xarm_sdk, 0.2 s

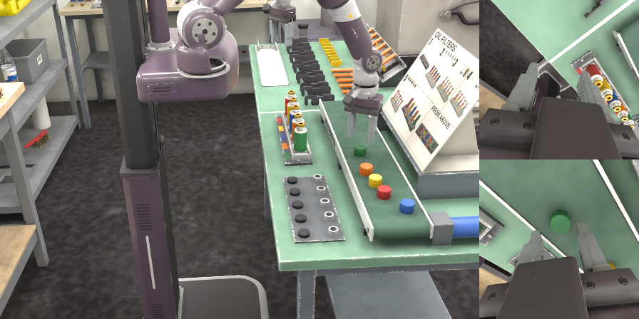R 491 -105 981, -1 0 -100, 86 -51 -1, 48. L 321 410 1111, 1 1 -100, 64 -77 0, 57. Base. Camera 112 -1519 1683, 2 88 -47, 100 -4 -4
right.set_servo_cartesian([491.1, -104.7, 980.5, -179.5, 0.5, 59.2])
right.set_gripper_position(438)
left.set_servo_cartesian([320.8, 409.7, 1111.1, -179.9, -0.5, 39.8])
left.set_gripper_position(512)
base.move(0.0, 0.0, 0.0)

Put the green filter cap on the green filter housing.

right.set_servo_cartesian([491.1, -104.7, 971.8, -179.6, 0.5, 59.1])
left.set_servo_cartesian([321.1, 409.6, 1111.0, -179.9, -0.5, 39.8])
base.move(0.2, 0.0, 0.0)
